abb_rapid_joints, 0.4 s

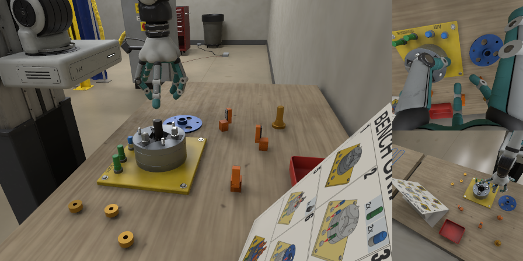R joints 6 5 139 1 36 -35, 395 -34 151, 0 1 -100, 89 46 0, 54, tips 0 -35 146, 113 -37 129, 21 28 146, -21 28 146, -113 -37 129. Torso joints 755. Base. Camera 626 -697 392, -19 87 -46, 98 20 -4
MoveAbsJ [6.3,5.2,139.4,0.9,35.5,-34.8], vmax, fine, tool0;
g_MoveTo 54.3;
Set_thumb [0.0,-35.1,146.4];
Set_index [112.6,-36.7,129.3];
Set_middle [20.9,28.5,146.4];
Set_ring [-20.6,28.4,146.4];
Set_little [-112.9,-36.6,129.0];
Set_torso [755.0];
Set_base [0.0,0.0,0.0];

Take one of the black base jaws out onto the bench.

MoveAbsJ [16.5,7.5,138.9,0.1,33.5,-70.4], vmax, fine, tool0;
Set_thumb [0.0,-35.5,146.8];
Set_index [113.2,-37.0,129.4];
Set_middle [20.9,28.2,147.0];
Set_ring [-20.5,28.1,146.3];
Set_little [-113.2,-36.6,128.8];
